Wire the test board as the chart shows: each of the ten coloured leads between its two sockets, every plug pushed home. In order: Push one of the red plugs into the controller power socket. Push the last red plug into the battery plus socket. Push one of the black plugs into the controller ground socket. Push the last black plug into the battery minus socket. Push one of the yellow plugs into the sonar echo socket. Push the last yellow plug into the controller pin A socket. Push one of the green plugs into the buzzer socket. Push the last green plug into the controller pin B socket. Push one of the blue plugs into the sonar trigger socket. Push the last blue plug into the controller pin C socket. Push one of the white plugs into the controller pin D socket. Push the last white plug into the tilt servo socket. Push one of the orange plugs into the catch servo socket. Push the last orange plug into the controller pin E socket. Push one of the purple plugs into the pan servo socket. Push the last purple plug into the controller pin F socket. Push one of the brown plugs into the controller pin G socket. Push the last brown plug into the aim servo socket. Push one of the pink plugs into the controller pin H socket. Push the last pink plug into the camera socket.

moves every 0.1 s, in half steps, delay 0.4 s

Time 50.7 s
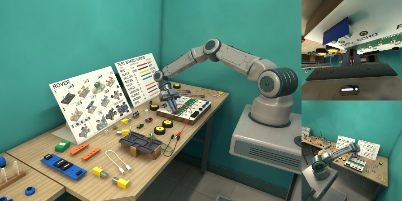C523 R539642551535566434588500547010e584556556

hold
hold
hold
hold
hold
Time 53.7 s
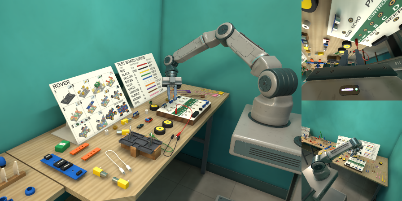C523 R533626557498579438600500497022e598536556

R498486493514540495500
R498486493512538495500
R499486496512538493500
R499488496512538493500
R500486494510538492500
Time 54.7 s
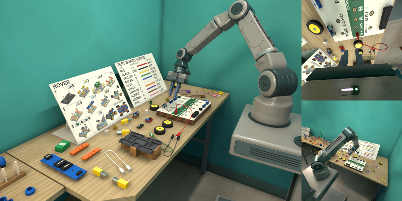C523 R532619554472591470573500432022e606508539

R500486494507538489500
R499486496507538487500
R500486494506538487500
R500486494504538486500
R502486494504538486500
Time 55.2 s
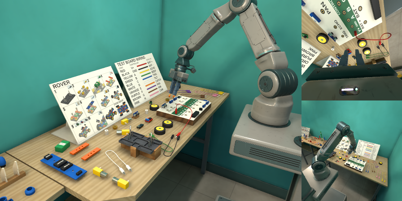C523 R532616553473595485548500412022e602500529

R500488494504538486500
R498492491502540486500
R499494489502540486500
R499498487500538485500
R500498485500538485500
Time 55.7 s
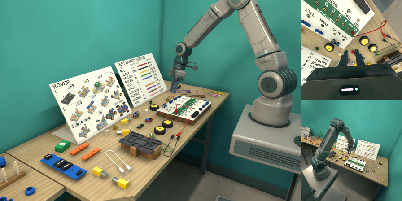C523 R532612552481598497516500401022e595495517

R499500487498538485500
R499500487497538487500
R500500485497538487500
R500500484495540486500
R498500483495540488500
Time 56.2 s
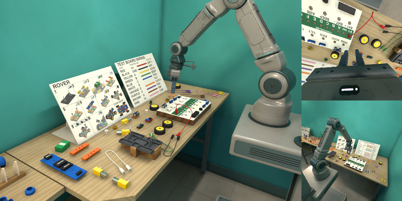C523 R532611549493600501482500402022e588494509

R498500485493538488500
R500500485493538488500
R498500485492538490500
R498500485492538490500
R498500483490538491500
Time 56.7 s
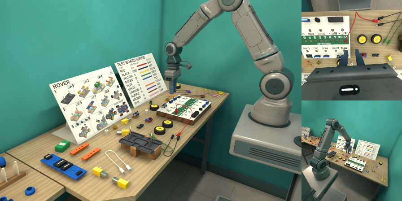C523 R532611545504600498449500414022e582495505

R500500485490538491500
R500500485490538491500
R498502485489538493500
R498506485489540493500
R499508487489540495500
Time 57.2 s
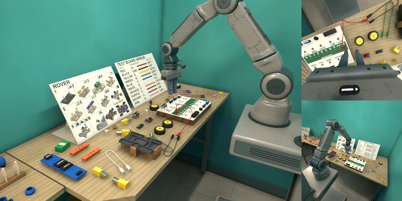C523 R531611541510599487424500436022e578498504

R499508487487538494500
R499510487486538496500
R499510489486538496500
R499510489488540499500
R497510487488540499500
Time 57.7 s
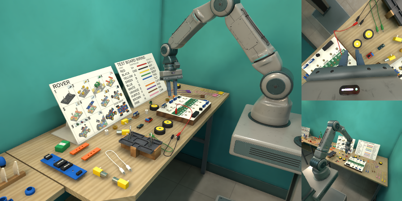C523 R531613537510596475406500465022e575500506

R497510487487540501500
R497510489485538500500
R499510487485538502500
R499510487487538503500
R499508487489540503500
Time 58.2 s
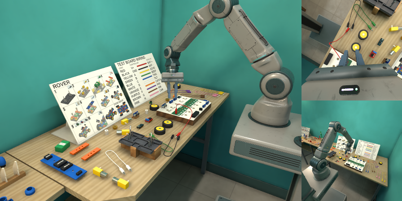C523 R530615534500592462400500499022e575502510

R497508489489540503500
R497510489488538505500
R497512489488536507500
R498512491490532506500
R500512494493526504500
